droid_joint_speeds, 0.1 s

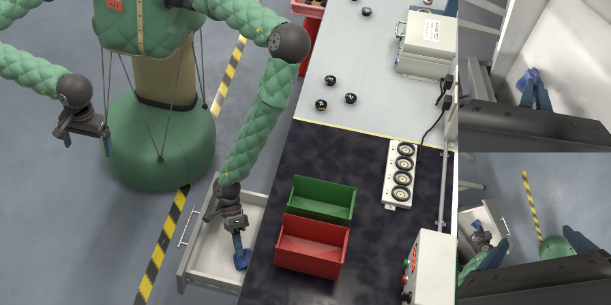R joints 100 10 -85 80 98 -98 71, 810 156 929, 0 0 -100, 0 -100 0, 110. L joints -64 135 8 105 18 -45 53, 770 584 524, 62 38 -68, -58 -36 -73, 8. Torso joints 430. Camera 1787 811 2172, -64 -17 -75, -27 96 1

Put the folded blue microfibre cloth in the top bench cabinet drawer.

[0.00, 0.00, 0.00, 0.00, 0.00, 0.00, 0.00, 0.00, 0.00, 0.00, 0.00, 0.00, 0.00, 0.00, 0.00, 0.67, 0.000]
